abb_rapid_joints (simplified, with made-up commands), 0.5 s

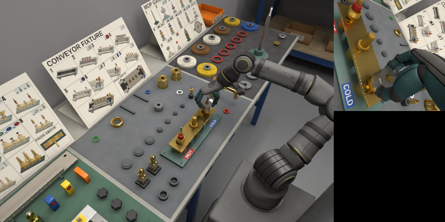R joints -60 -56 -62 117 -30 63 -29, 368 -108 96, 0 0 -100, 83 56 0, 33, tips 12 18 104, 20 63 105, 6 63 105. Torso joints 353. Base. Camera 85 541 779, 41 -56 -72, -81 -59 -1
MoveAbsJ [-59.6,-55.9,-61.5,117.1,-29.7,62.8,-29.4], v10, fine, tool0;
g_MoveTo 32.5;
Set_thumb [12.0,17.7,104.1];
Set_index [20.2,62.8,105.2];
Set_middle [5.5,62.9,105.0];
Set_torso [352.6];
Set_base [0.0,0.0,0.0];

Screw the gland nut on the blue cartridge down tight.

MoveAbsJ [-17.3,-29.2,-22.1,129.4,-40.3,52.1,53.4], v400, fine, tool0;
g_MoveTo 17.5;
Set_thumb [14.5,34.8,100.3];
Set_index [19.3,52.8,103.2];
Set_middle [4.8,53.6,102.2];
